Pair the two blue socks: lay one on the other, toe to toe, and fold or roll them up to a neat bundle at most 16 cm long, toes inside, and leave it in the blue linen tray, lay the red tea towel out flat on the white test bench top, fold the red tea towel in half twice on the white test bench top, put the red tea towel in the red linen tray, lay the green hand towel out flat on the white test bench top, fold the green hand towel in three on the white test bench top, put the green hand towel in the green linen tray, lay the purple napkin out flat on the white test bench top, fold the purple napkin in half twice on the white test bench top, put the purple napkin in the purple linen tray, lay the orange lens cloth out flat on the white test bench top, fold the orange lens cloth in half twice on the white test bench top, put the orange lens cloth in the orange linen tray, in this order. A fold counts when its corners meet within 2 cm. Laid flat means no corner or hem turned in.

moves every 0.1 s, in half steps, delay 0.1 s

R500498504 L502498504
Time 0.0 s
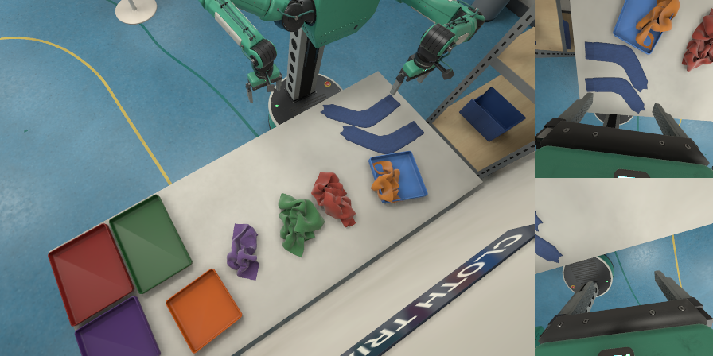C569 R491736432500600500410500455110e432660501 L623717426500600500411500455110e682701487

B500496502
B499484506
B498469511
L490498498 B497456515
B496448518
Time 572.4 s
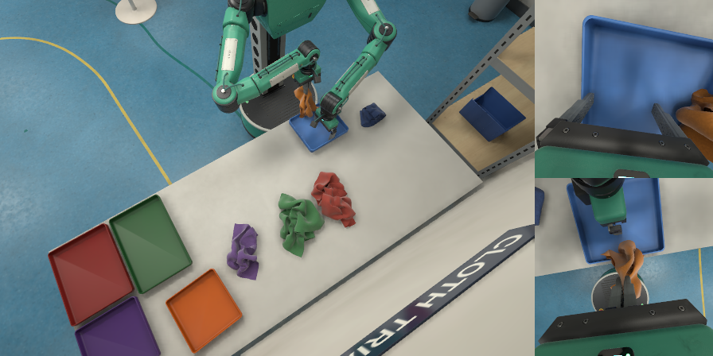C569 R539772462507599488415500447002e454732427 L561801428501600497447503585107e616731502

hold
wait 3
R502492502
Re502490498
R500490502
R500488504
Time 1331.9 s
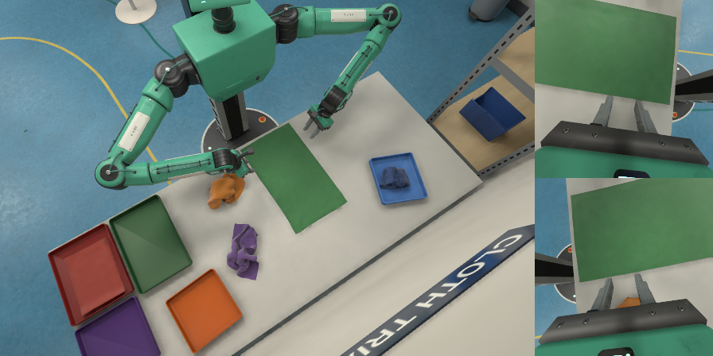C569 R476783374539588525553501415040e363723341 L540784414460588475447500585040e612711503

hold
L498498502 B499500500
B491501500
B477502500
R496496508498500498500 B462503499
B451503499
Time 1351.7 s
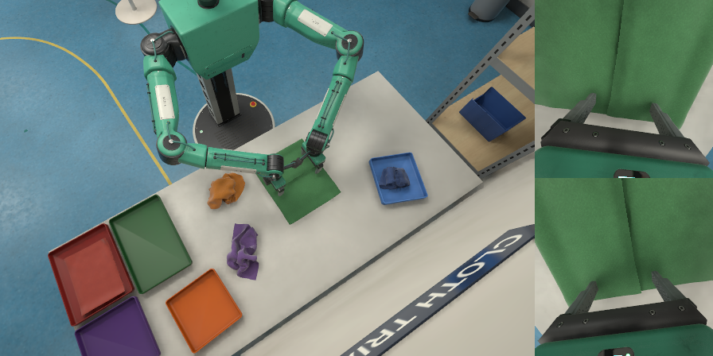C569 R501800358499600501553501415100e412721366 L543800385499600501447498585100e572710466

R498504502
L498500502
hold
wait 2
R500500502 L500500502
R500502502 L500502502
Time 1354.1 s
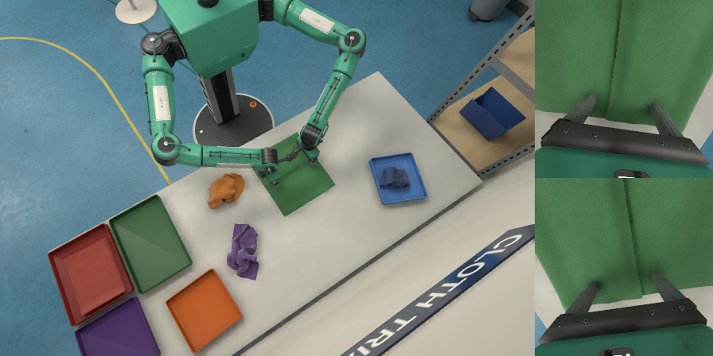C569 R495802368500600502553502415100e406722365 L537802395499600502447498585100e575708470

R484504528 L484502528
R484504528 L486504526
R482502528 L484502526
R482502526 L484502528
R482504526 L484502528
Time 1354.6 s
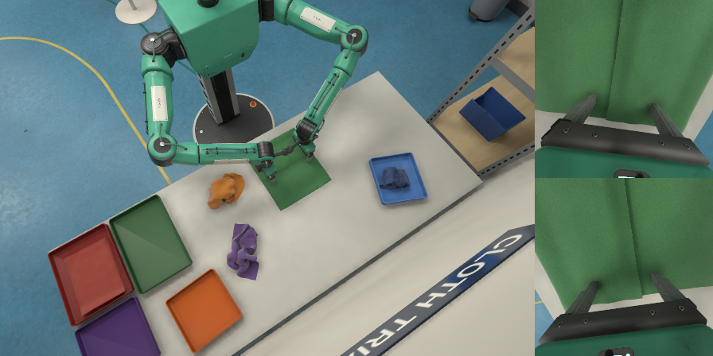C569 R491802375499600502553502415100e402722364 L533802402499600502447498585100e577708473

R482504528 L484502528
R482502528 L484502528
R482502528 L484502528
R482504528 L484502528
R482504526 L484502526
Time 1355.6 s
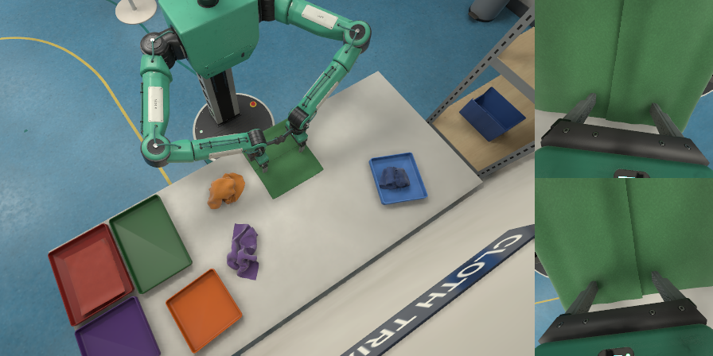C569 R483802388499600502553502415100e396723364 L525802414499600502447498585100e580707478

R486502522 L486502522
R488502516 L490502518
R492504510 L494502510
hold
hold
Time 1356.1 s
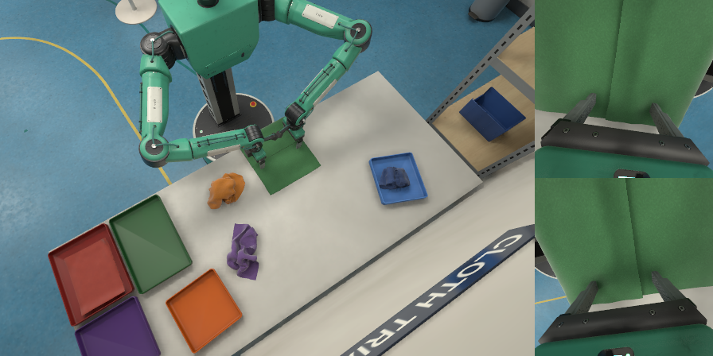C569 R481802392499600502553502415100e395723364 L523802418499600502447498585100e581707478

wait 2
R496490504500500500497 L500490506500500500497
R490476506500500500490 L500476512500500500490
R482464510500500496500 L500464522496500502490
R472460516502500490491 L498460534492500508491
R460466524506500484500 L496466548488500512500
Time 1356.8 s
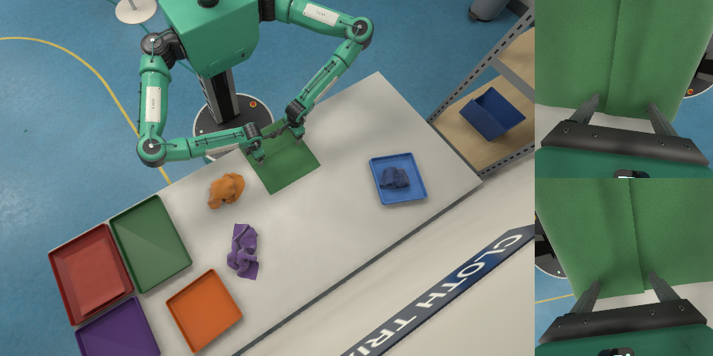C569 R479798393500600502553502415090e392721364 L523798420498600501447498585088e582705481

R452476528508500480490 L496476556486500516490e534496578
R450482530510500478500 L496482558484500518500
R450484532510500478489 L496484558484500518490
R450486532510500478500 L496486560486500518500
R452488530510500478495 L496488560486500518494
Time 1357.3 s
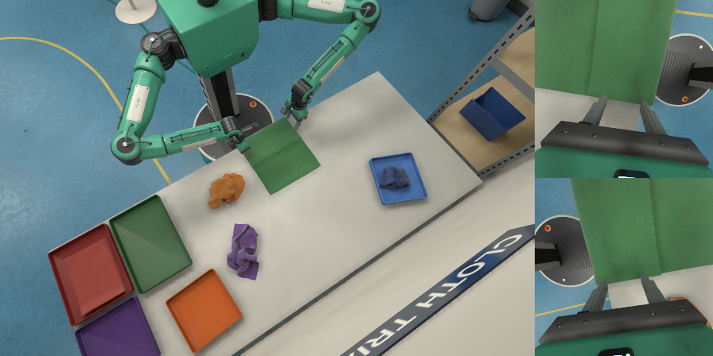C569 R466791401520597510553498415060e365722367 L522791436483598487447502585061e593705509

R452496532508498478500e412504528 L492496562484502516500
R452506536508498480494e418504530 L490504560486502516494
R452512536508498482500 L488510558486500516500
R454518536506500482497 L488516556486500514497
R462526532500500482500 L488524550486502508500
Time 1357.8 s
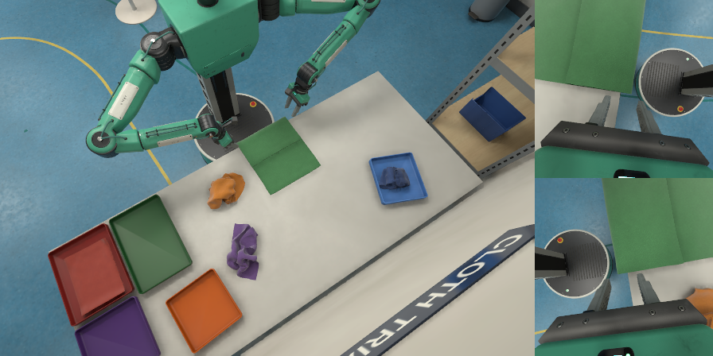C569 R453792410538591517553494415046e343724375 L520791451468591473447506585046e595711534

R474536526494498484500 L488534538484502502500
R484548520488498488500 L488546526482500496500
R492554516484500488500 L490556516482500492500
R494548512480500486500 L490550512480500488500
R494538510476500486503 L492540508478500486503
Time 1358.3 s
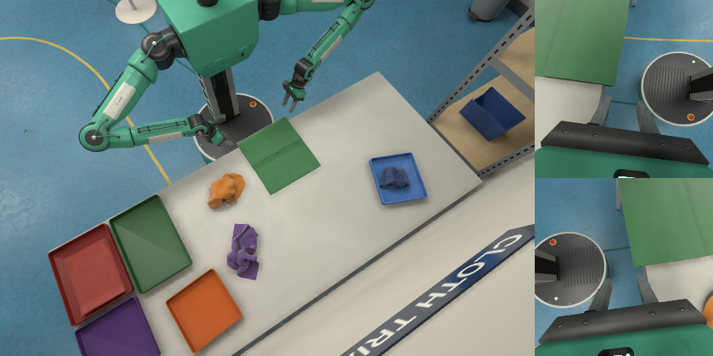C569 R448802415549587511552481417046e336729380 L517802459468587462448518584046e594719542

R496524508474500484500 L494524506474500484500
R498514506472500484500 L498514504472500482500
R500510504472502482500 L498510502472500482500e490532520
R500508502472502482504 L498508500472500482504e490532516
R498508500472500482500 L496508500470500482500e488536518
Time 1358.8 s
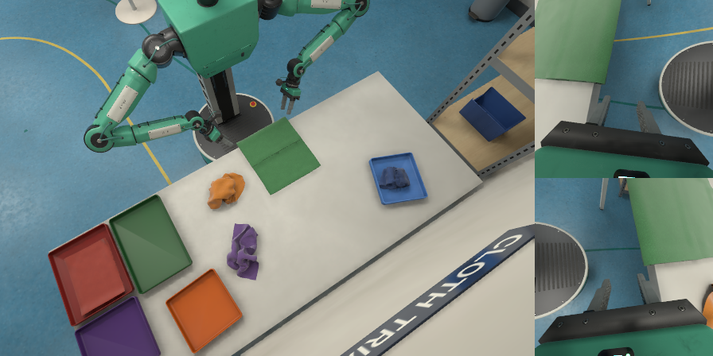C569 R447809417562578489546453425053e331741387 L516809460482578440453546575053e591731549

R498506502470500482503 L498506502470500482500
R500504502470500482500 L498504502472500482500
R502500502472500482500 L498500500472500482505
R504496500472500482500e496524516 L498496496470500482500
R504494498472500482505e498524514 L500494496470500482503
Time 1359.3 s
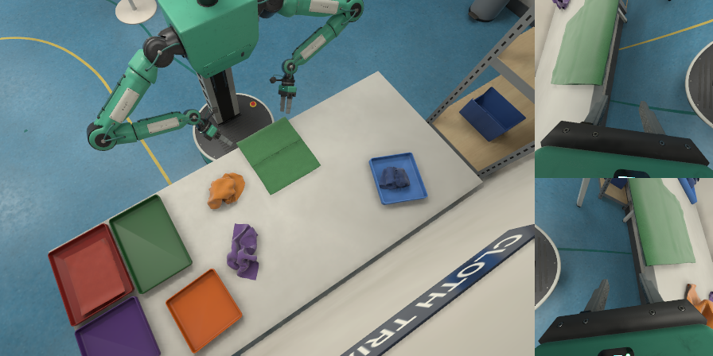C569 R447810417572563473538430439056e328747393 L516810460492564424462569562058e588738553

R504492498472500482500 L500492496472500482500
R504490500472500482503 L500490496472500482500
R504490498472500482500 L498490496470500482500
R504492498472500482500 L498492496470500482505
R506490498472500482500 L498490494472500482500e492526490
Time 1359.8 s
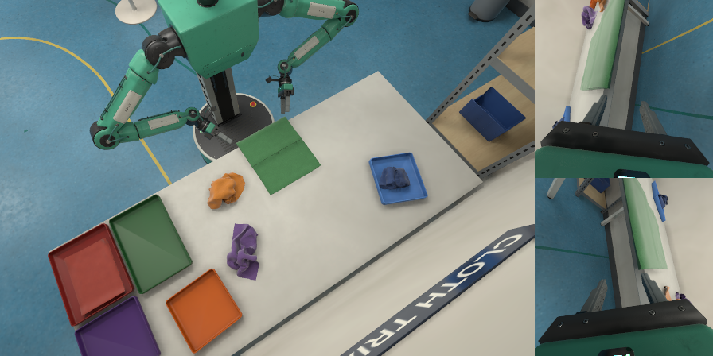C569 R448809416581542459525412460064e328753397 L516809459501542409475588541061e585746555

R510488498474500484510 L498490490474500484508
R526488492482500490500 L496488472482500490500
R544486484 L496488452
R552488476498500498500e540520480 L498490440
R552492474e542518478 L498494440
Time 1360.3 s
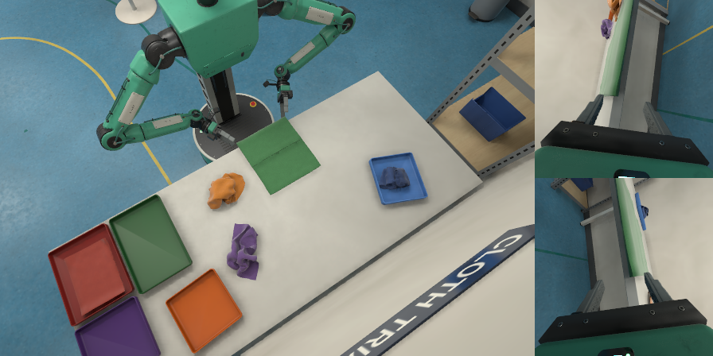C569 R456805413585524453515404477074e334761397 L515806451505524403485596524074e583753548

R544496480e536514484 L500494452
R530496486 L500496468
R516496492 L500498484
hold
hold
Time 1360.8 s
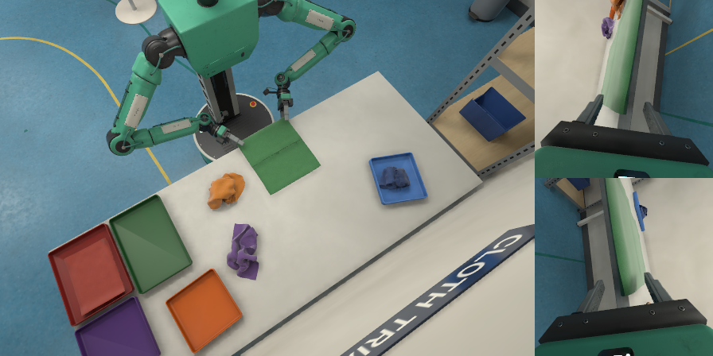C569 R465805409585524453515404477074e339763395 L515805441505525403485596524074e583755542

hold
R494496506500500500488 L496494504500500500488
R492492508500500500473 L494488506500500500473
R492488510 L492486508
R492488510500500500487 L494488508500500500487
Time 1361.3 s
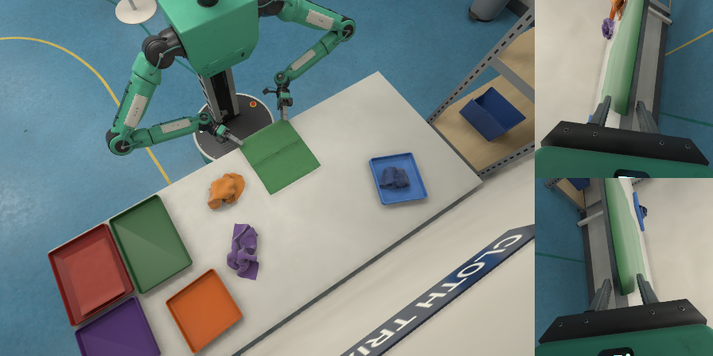C569 R463803410585524453515404477047e338763395 L514803442505525403485596524047e583755543

R494490508 L496490508
R496490506500500500486 L496490506498500500486
L496492506
R498496502500500500490 L498496504500500500490
R498500502
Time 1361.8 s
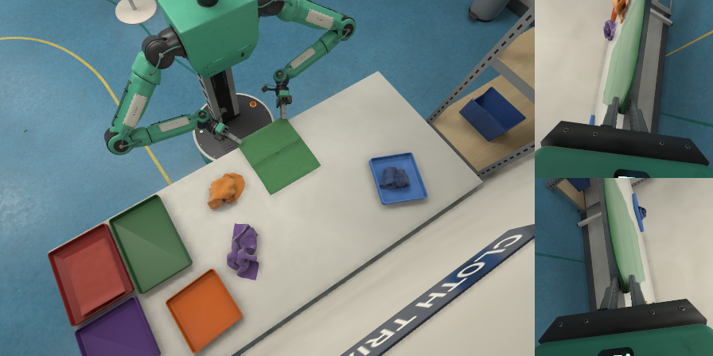C569 R463802411585524453515404477010e337762395 L513802443505524403485596524010e583755544

R498502502500500500497 L498502502
hold
R498502502500500500503
hold
R500500502500500500495 L500498500500500498495
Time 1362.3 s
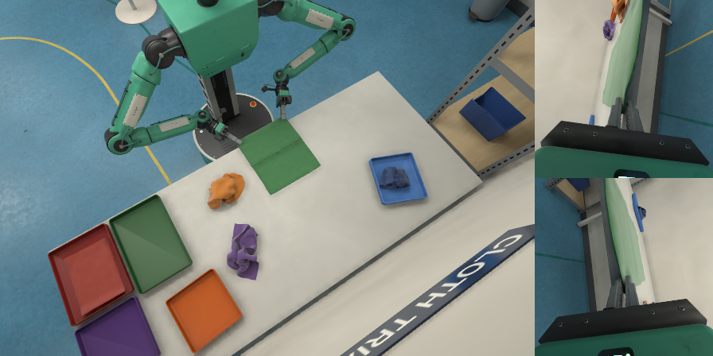C569 R462802411585524453515404477009e337762395 L513802443505524403485596524010e583755544

L500498500500500498495
hold
R498502502
L500498502
R498500502
L498496502
R498498502
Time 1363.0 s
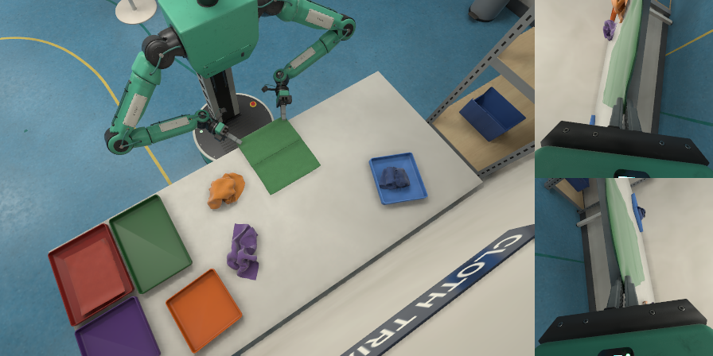C569 R463802411585524453514404477005e337762395 L513802443505524403486596523005e583755544

hold
hold
hold
R500494498506500504500 L502492498506500504500
R504488492512500508500 L504486494512500508500e512478490
R508482484520500514500 L510482484520500512500
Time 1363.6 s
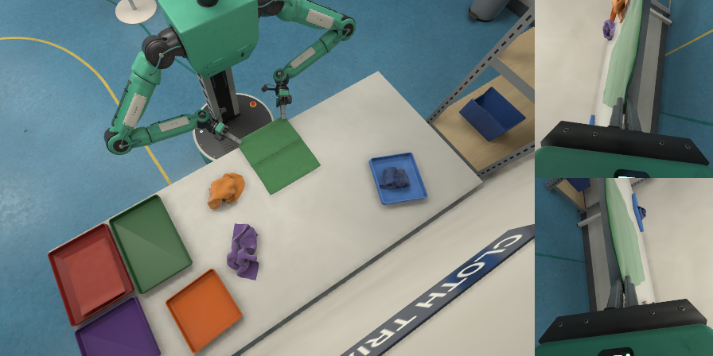C569 R463801411585525454515404475005e337762395 L513801443505526404485596525005e583754544

R514480478526500516500 L514482476526500516500
R516476474528502516500 L516478476528500518500
R516476476528500518500 L514478478528500518500
R514474480528500518500 L514474478530500518500
R512476480530500518500e524446458 L514474478530500518500
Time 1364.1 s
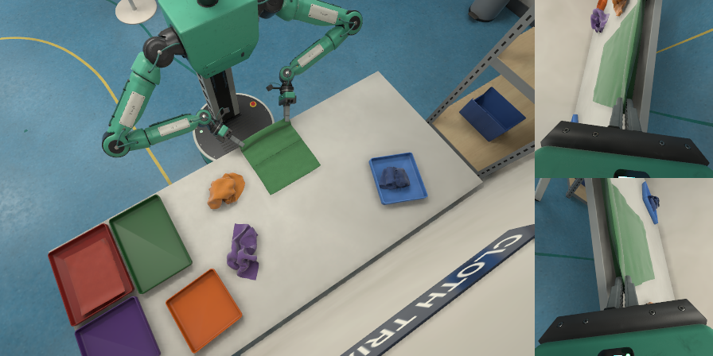C569 R466796405580547461528415455005e340753387 L517796437500547412472585545005e588744539

R512476480530500518500 L512474478530500518500
R514474478528500520500 L514476478528500518500
R514474478528500520500 L514474478528500518500
R514474478528500518500 L514474480528500516500
R514474476530500518500 L514474478530500516500e512434462
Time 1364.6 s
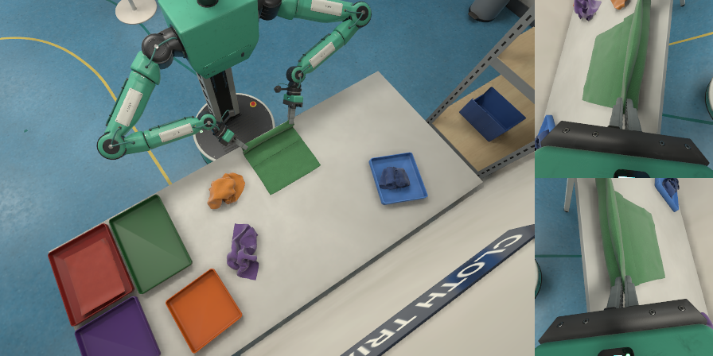C569 R471789398569569478541437434005e348737376 L522789430489569428459563566005e593727530

R512472476530500518500 L512474478530500518500e508434460
R512472476528500518500 L514472476528500518500e504436462
R514474478528500518500 L514472476528500518500e502446466
R516474478528500518500 L514474476528500518500
R516476476528500518500 L514476476530500518500
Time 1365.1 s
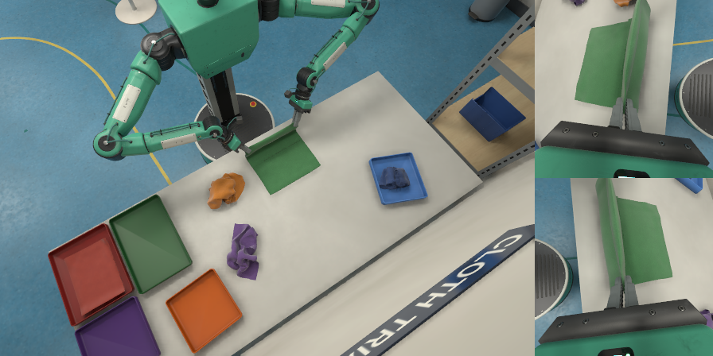C569 R474783392558581495549461422005e353727371 L525783424478581446452539578005e595714523

R516480474528500518500 L514480476528500516500
R516484474528500516500 L516482474528498516500
R518484472528500516500 L518486472526498516500
R518486472526500516500 L518486470526500518500
R518486472526500516500 L518488472526500518500
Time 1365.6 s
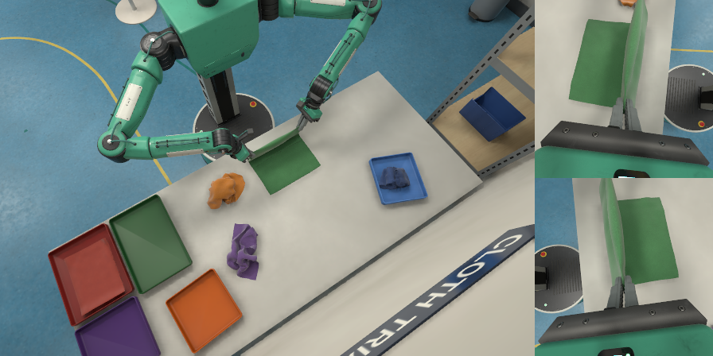C569 R479778384545588517553489416005e362721367 L530778416466588467447511584005e594707513

R518488470526500516500e550494488 L518488472526500516500e488500450
R518490470526500516500 L518492470526500514500e486502444
R520496470524500516500e532496492 L520494468524500514500e486510446
R520502470520500514500e554512494 L518502470520500514500e484516450
R520508468518500512500e554520496 L518508472518500512500e484518450
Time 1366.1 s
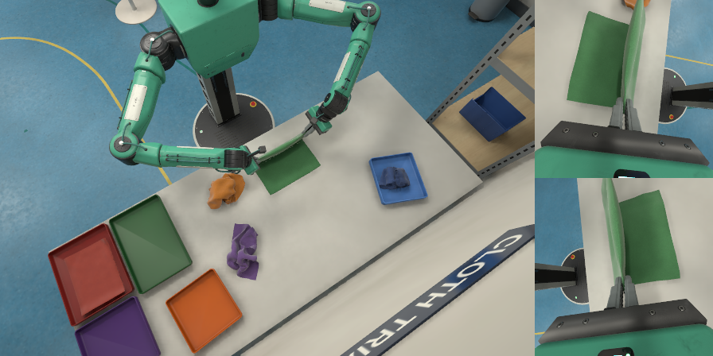C569 R485775376533587538552516416005e374720365 L535775408452587488448483584005e591708501

R520510470518500512500 L518512470516500510500
R518516470516500512500 L518516470516500510500
R518516470516500510500 L520514468516500510500
R518516470516500510500 L520516468516500508500
R518520472514500510500 L518522472516500508500
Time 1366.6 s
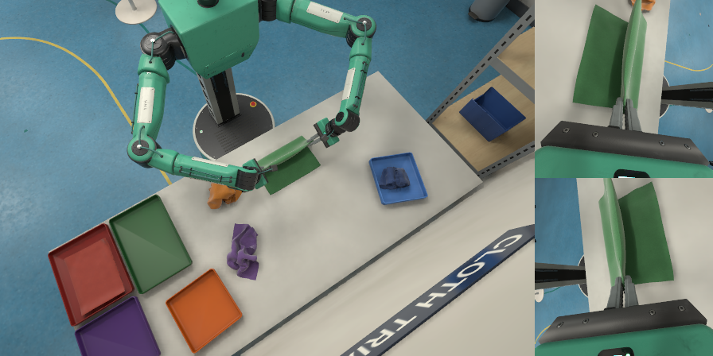C569 R490779367523583551550535421005e387724364 L541779399443582501451465580005e586713489

R518524474512500508500 L516524474512498508500
R516528476508500506500 L516528476508498504500
R514530478504502504500 L516530478506500502500e472520456
R512532478504502502500e546514508 L514532480504500502500e470520458
R512534478504500502500e550514510 L512532480504500502500
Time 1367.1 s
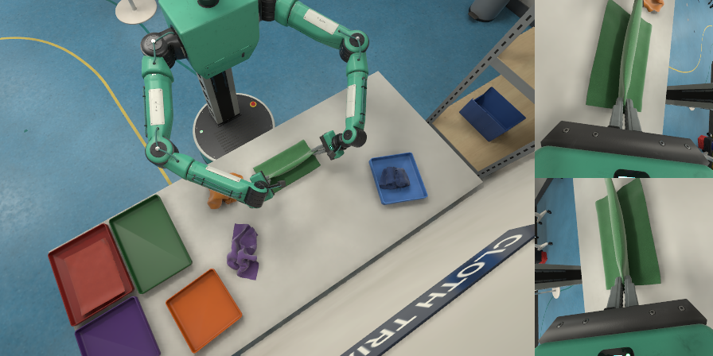C569 R495786360518579559547546425005e400729365 L546786392439578509453454575005e580719477

R512534480 L512536482
R510538486502500502500 L508540484502500500500
R506530490 L506530490502500500500
R502522496 L502522496
R500510500
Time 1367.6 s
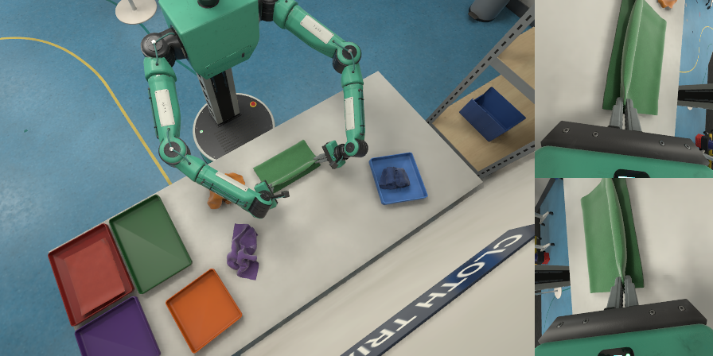C569 R498796354518577561547548426005e409733368 L549796387438577512454452574005e573726470

L498500502
R498498502
R498498502
R498498502500500502514 L500498502500500500514
R498498502500500500510 L500498502500500500510
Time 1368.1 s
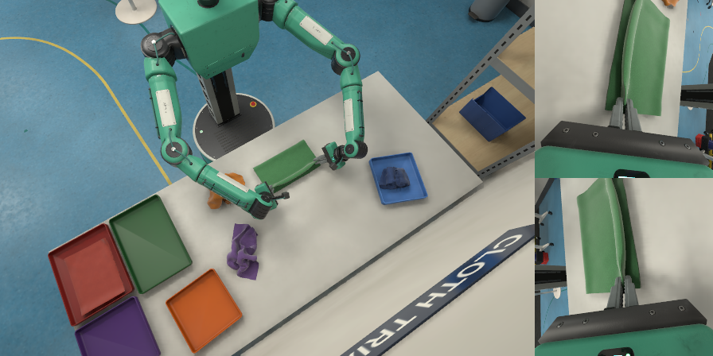C569 R498797354518577561547548426005e410734368 L549797386438578511454452574005e573727469

R498496500500500500521 L500498502498500500514
R498494498496500498500 L502496500496500498500
R498490494494500496511 L506492500494500496504
R494484488492500494500 L512482498492500494500
R492478484488500494500 L516476498490500494500e508480506
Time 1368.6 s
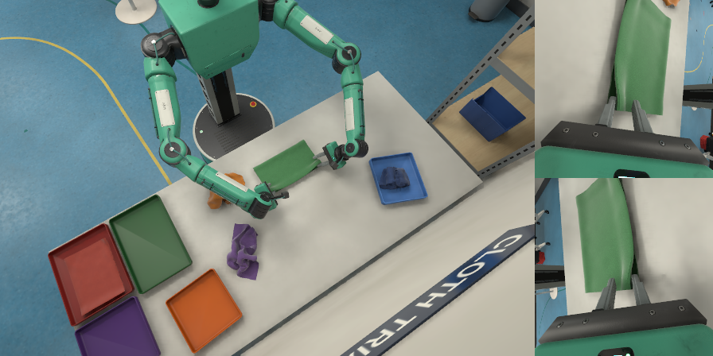C569 R498796353519579559548545424030e409733368 L550797386439579509453455576030e574726470

R494472482486500492500 L518470496486500492500
R494464482486500490506 L520464498484500490506
R496452490484500490500e472470490 L510454498484500490500
R498446502484502490503e472466488 L500450504484500490500
R502462510490506498500 L494460512488500494500
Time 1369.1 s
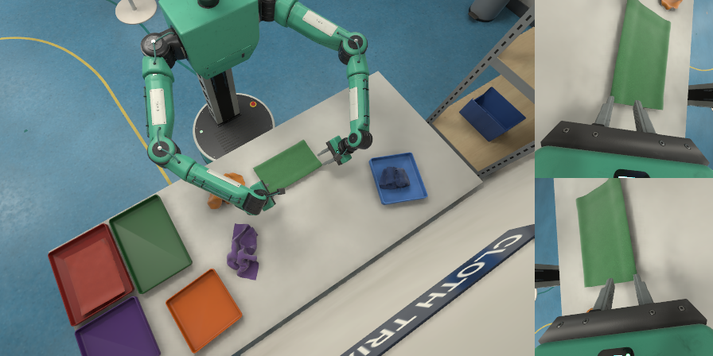C569 R497786349526585546550529419039e399726365 L554786385447585497449471581036e580717478

R502482512496510504505 L494478522494500496500
R508490516496516510500 L492486530496500496500
R510486518496524514506 L490482538494500496503
R510484522496526516500 L490478544492500496500
R508484522496526516505e510490500 L490478546492500496500e522484546
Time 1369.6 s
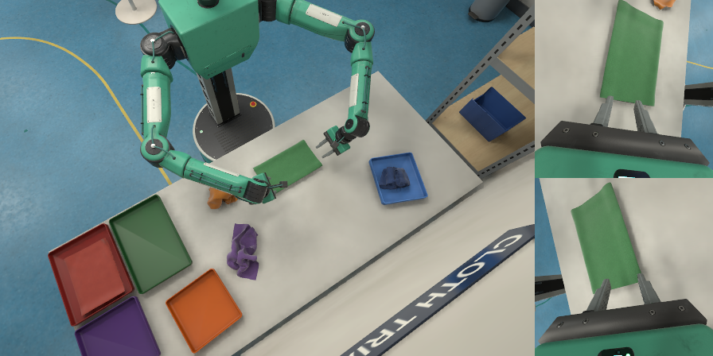C569 R499782353525589538533529410050e398721364 L552781393450586491448479583039e586713489

R510484522496526516500e516476500 L488484544492500496500e520484542
R510486522496526516506 L484490542494500496500e516488540
R512486522496524516500 L482492542496500498500
R510488522496524516505 L480494544496500498506
R510486520494526514500 L478494542
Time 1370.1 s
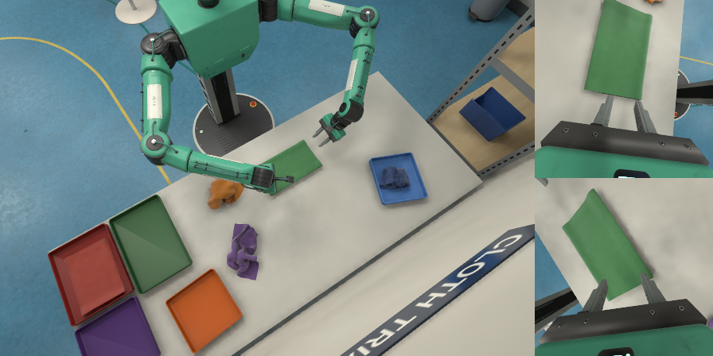C569 R502778358519594529506529404066e401715364 L548778404453587486447485584045e591710502

R510492522496526514504e526476502 L476498544496502498497
R510496522496526512500 L474500542e508494530
R512498524496528510504e520484502 L476500542496500498500
R512500524494528508500e518496502 L476498542
R510508524494528508504e520500502 L476500544498500498500
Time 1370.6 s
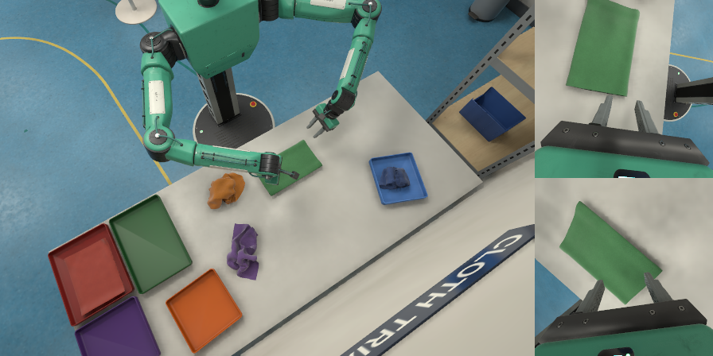C569 R506778364515597521479524405074e405710364 L542779416455588484447489584042e593709512

R514502522494528508500 L476494542496500498500
R514506524496528508504 L474500544496500498500
R512504524496530508500 L476502544496500498505
R512504522494530508504 L476500542496500498500
R512504524494528508500 L474502540498500498500e502496524
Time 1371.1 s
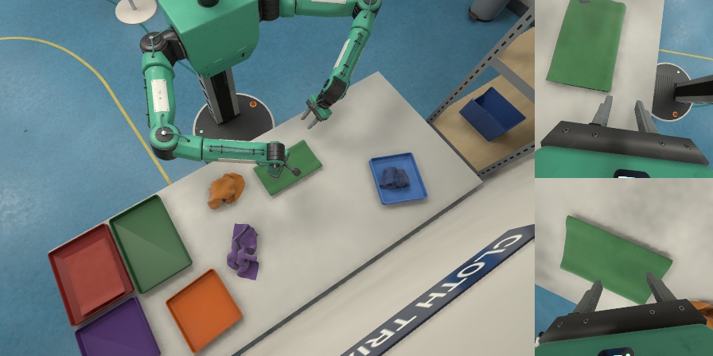C569 R510780370512599512452516414086e411707365 L536779427457588480447493585042e595708521

R510506524496528508504 L472504538498500498503e502494520
R510506524496528508500 L470506538496502496500
R512506522494528508504 L468508538
R512506524494528508500 L468508538498500498500
R512506522494528508504e534490512 L470508536496500498500
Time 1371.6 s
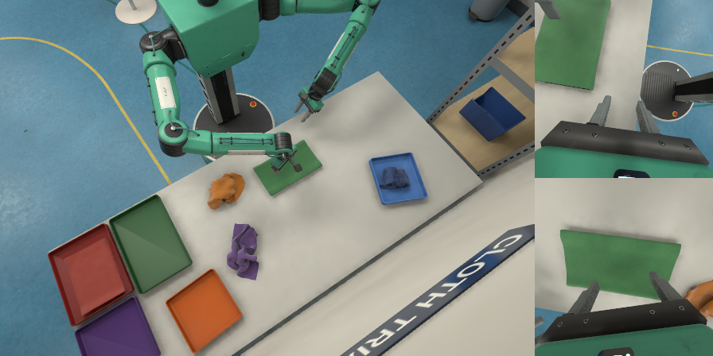C569 R513782375507600505432509427094e417705367 L529781436458588478447496585047e595708526

R512506522496528508500e538490514 L468508536496500498500
R512504522496528508500 L468506536498500498500
R508504520496524506500 L474504530498500498500e500500510
R504502514496516504500 L482502522e500496506
R500502506498508502500 L488502512
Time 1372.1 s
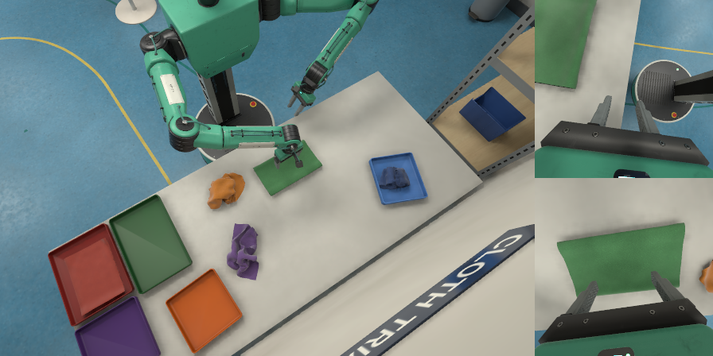C569 R516783381501600500416500446098e427702371 L522783445460588475447500585045e595709532

R498500502500502500505
R498498500500500500500
R498498500500500500497
hold
hold
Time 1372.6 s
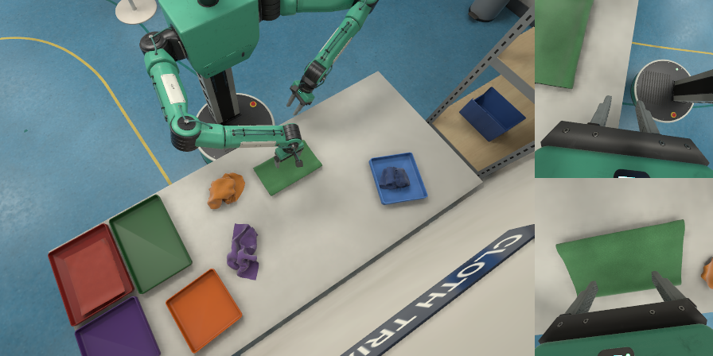C569 R517784381500600500415500447100e428702371 L522783445460588476447500585045e595709532

hold
hold
R496498500
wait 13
R496504500
R496514500500500500504
R498526500
R500532498500500500497
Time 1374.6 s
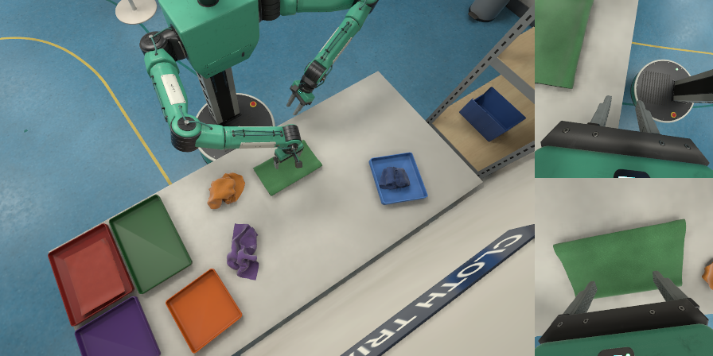C569 R516787381500600500415500447104e428704371 L522783445460588476447500585045e595709532

R500536498
R500536498
R498536500 L496498500
R498534498
R498528498
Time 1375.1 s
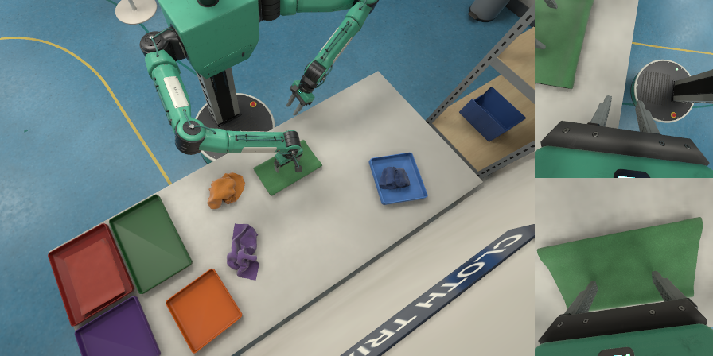C569 R517796380500600500415500447101e429710371 L522783445460588476447500585045e595709532

R498522500500500500504
hold
R498502502500500498497
hold
hold
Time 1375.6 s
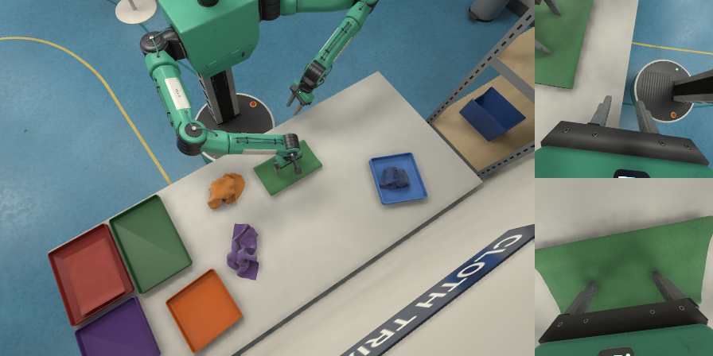C569 R517800380501600500415500447102e429713372 L521783445460588476447500585045e595709532

R498498500
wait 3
R498500500
R498502500
hold
hold
R498502500
hold
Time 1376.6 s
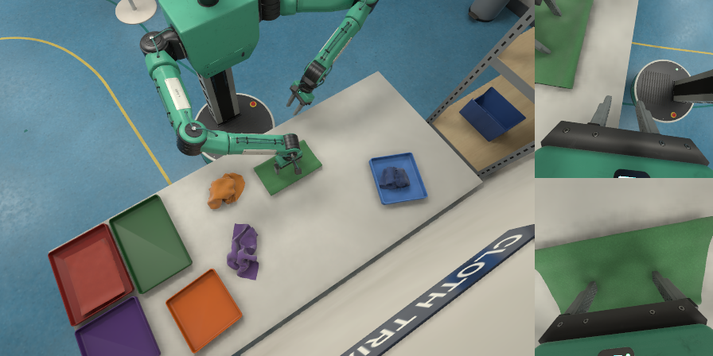C569 R517800380500600500415500447102e430713372 L521783445460588476447500585045e595709532

hold
R496502500
R496504502500496500500
R494504504500492500500
R494504506500486500500
R492504508500484500500
